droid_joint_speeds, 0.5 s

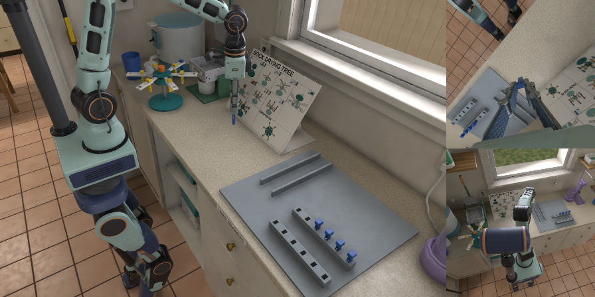R joints -10 14 -35 105 9 64 2, 439 -154 244, 0 -1 -100, 50 86 -1, 19. Torso joints 432. Base. Camera -48 -913 793, 39 67 -63, 86 -51 0

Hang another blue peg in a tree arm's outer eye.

[-0.22, -0.19, 0.21, 0.14, -0.14, 0.01, -0.20, 1.00, 0.000, 0.000, 0.000, 0.000]
